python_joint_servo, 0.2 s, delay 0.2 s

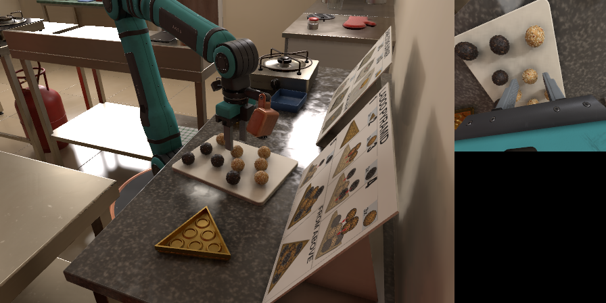R joints -27 -23 126 0 77 -10, 374 157 61, 0 0 -100, -59 81 0, 50. Camera 1147 -57 528, -82 20 -53, 25 97 -2
arm.servo_j([-0.463, -0.408, 2.205, 0.001, 1.349, -0.167])
arm.gripper.move(0.050)

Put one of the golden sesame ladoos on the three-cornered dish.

arm.servo_j([-0.463, -0.402, 2.242, 0.002, 1.304, -0.167])
